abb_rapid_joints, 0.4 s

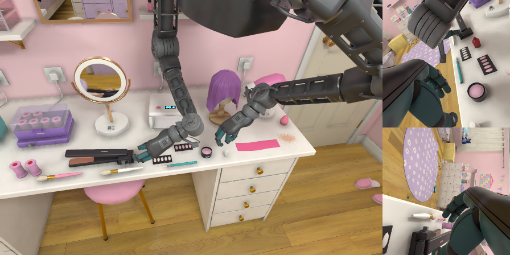R joints 3 8 -83 76 -61 -87 49, 279 -18 85, 46 -67 -58, 85 52 8, 57, tips 15 11 125, 23 83 126, 6 83 125, -10 41 66. L joints -57 36 -52 113 -80 -52 100, -19 108 116, 2 -4 -100, -100 8 -2, 37, tips 15 -24 124, 23 -76 125, 6 -75 125, -10 -40 65. Torso joints 651. Base. Camera 438 561 730, -40 -63 -66, -86 51 4
T_ROB_R: MoveAbsJ [2.7,7.7,-83.5,75.8,-61.1,-86.8,49.2], vmax, fine, tool0;
T_ROB_R: g_MoveTo 57.4;
T_ROB_R: Set_thumb [15.1,10.6,124.8];
T_ROB_R: Set_index [23.5,83.0,125.7];
T_ROB_R: Set_middle [6.3,83.0,125.2];
T_ROB_R: Set_ring [-9.9,40.7,65.8];
T_ROB_L: MoveAbsJ [-56.8,35.6,-52.2,112.8,-80.2,-51.9,99.5], vmax, fine, tool0;
T_ROB_L: g_MoveTo 36.7;
T_ROB_L: Set_thumb [15.5,-23.6,123.6];
T_ROB_L: Set_index [23.4,-75.8,124.7];
T_ROB_L: Set_middle [6.4,-74.8,124.5];
T_ROB_L: Set_ring [-10.2,-40.1,64.7];
Set_torso [651.3];
Set_base [0.0,0.0,0.0];

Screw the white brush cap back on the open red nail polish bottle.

T_ROB_R: MoveAbsJ [1.3,8.7,-86.6,75.8,-63.7,-87.9,48.0], vmax, fine, tool0;
T_ROB_R: g_MoveTo 57.6;
T_ROB_R: Set_thumb [15.2,10.2,124.8];
T_ROB_R: Set_index [23.5,82.8,125.7];
T_ROB_R: Set_middle [6.9,83.0,125.2];
T_ROB_R: Set_ring [-9.9,40.2,66.7];
T_ROB_L: MoveAbsJ [-51.3,34.2,-58.6,106.6,-78.9,-57.1,100.8], vmax, fine, tool0;
T_ROB_L: g_MoveTo 40.9;
T_ROB_L: Set_thumb [15.5,-18.6,124.6];
T_ROB_L: Set_index [23.4,-74.8,125.7];
T_ROB_L: Set_middle [6.4,-74.8,125.5];
T_ROB_L: Set_ring [-10.2,-40.1,65.7];
Set_base [-0.2,0.1,0.0];
